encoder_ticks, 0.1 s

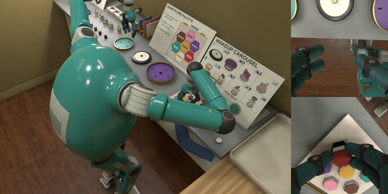R joints 70 61 -54 123 78 -94 -65, 393 -172 847, -2 3 -100, -75 66 3, 18, tips 0 -18 144, 12 15 145, -12 20 146. L joints 86 95 -44 127 -68 100 -33, 356 300 1042, -1 1 -100, -1 -100 -1, 42, tips 0 30 145, 12 -29 146, -12 -29 146. Torso joints 441. Base. Camera -300 -773 1850, 39 56 -73, 81 -58 -1
2848,2738,1436,3444,2938,980,1308,18,0,-18,144,12,15,145,-12,20,146,3030,3129,1542,3491,1272,3182,1673,42,0,30,145,12,-29,146,-12,-29,146,441,0,0,2048

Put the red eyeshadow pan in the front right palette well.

2841,2740,1434,3444,2932,985,1305,3,0,-6,140,12,11,144,-12,8,142,3030,3129,1542,3491,1272,3182,1674,43,0,30,145,12,-29,146,-12,-29,146,441,0,0,2048
